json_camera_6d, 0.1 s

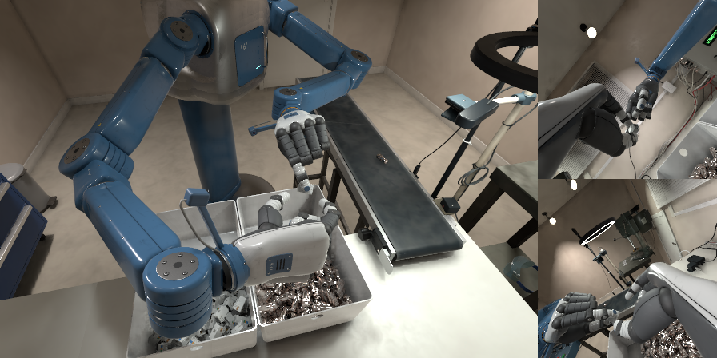R 67 46 526, 23 -38 90, 97 15 -18, 34, tips 22 28 177, 22 105 178, 9 62 106, -14 57 94, -30 56 85. L 79 8 592, 28 94 -21, 15 17 97, 3, tips 23 -48 176, 23 -80 178, 9 -64 89, -15 -61 79, -31 -59 72. Camera 745, -2 -71 -70
{"right": {"position": [0.067, 0.046, 0.526], "rotation": [0.067, -0.912, -0.405, 0.971, 0.153, -0.184], "gripper": 0.034, "thumb": [0.022, 0.028, 0.177], "index": [0.022, 0.105, 0.178], "middle": [0.009, 0.062, 0.106], "ring": [-0.014, 0.057, 0.094], "little": [-0.030, 0.056, 0.085]}, "left": {"position": [0.079, 0.008, 0.592], "rotation": [-0.947, 0.308, 0.096, 0.154, 0.168, 0.974], "gripper": 0.003, "thumb": [0.023, -0.048, 0.176], "index": [0.023, -0.080, 0.178], "middle": [0.009, -0.064, 0.089], "ring": [-0.015, -0.061, 0.079], "little": [-0.031, -0.059, 0.072]}}

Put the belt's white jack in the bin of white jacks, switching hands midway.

{"right": {"position": [0.069, 0.042, 0.536], "rotation": [0.066, -0.912, -0.405, 0.971, 0.152, -0.184], "gripper": 0.034, "thumb": [0.022, 0.028, 0.177], "index": [0.022, 0.105, 0.178], "middle": [0.009, 0.062, 0.106], "ring": [-0.014, 0.057, 0.094], "little": [-0.030, 0.056, 0.085]}, "left": {"position": [0.079, 0.008, 0.592], "rotation": [-0.947, 0.308, 0.096, 0.154, 0.169, 0.974], "gripper": 0.000, "thumb": [0.025, -0.064, 0.171], "index": [0.026, -0.064, 0.172], "middle": [0.009, -0.064, 0.089], "ring": [-0.015, -0.062, 0.079], "little": [-0.030, -0.059, 0.072]}}
